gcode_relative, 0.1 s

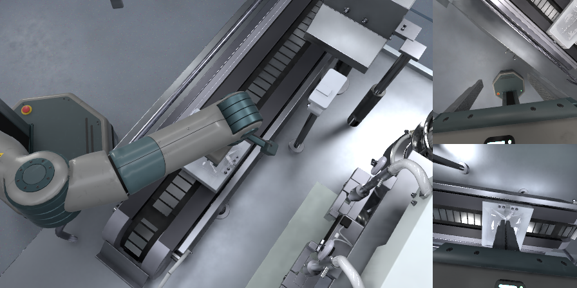R 704 -385 161, -11 12 -99, -71 -71 -1, 2. L 522 -8 348, 0 0 -100, 0 -100 0, 128. Camera 646 -701 1053, 6 35 -93, 99 -15 1

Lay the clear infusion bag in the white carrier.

T1 G91 G1 X-0.3 Y0.2 Z-2.1 A0.0 B0.0 C0.0 S5.4
